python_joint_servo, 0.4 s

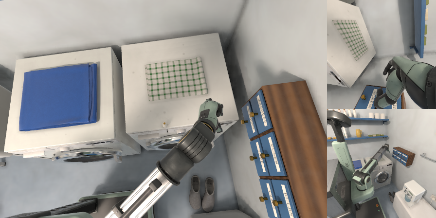R joints -38 104 126 130 12 -53 -69, 672 500 331, 64 0 -77, 0 100 0, 27, tips 16 17 107, 16 76 108, 6 43 75, -10 40 66. Torso joints 674. Camera 495 321 1034, -2 32 -95, 99 -11 -6
arm.servo_j([-0.656, 1.820, 0.126, 0.130, 0.207, -0.928, -1.203])
arm.gripper.move(0.027)
arm.move_thumb(0.016, 0.017, 0.107)
arm.move_index(0.016, 0.076, 0.108)
arm.move_middle(0.006, 0.043, 0.075)
arm.move_ring(-0.010, 0.040, 0.066)
torso.move(0.674)

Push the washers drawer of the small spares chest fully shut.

finish()
